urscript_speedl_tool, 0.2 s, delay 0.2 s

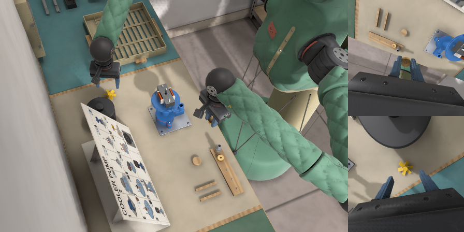R -210 1233 916, 0 100 0, -100 0 5, 68. L 177 1077 664, 1 100 0, -54 0 84, 23. Base. Camera 1306, 4 85 53, 100 -5 0

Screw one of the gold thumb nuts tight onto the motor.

speedl(in_tool([0.000, 0.000, 0.000, 0.00, 0.00, 0.00]), a=5) # right
rq_move(97) # right
speedl(in_tool([-0.034, 0.230, -0.015, 0.01, 0.00, -1.24]), a=5) # left
rq_move(225) # left
set_base([0.000, 0.000, 0.00])
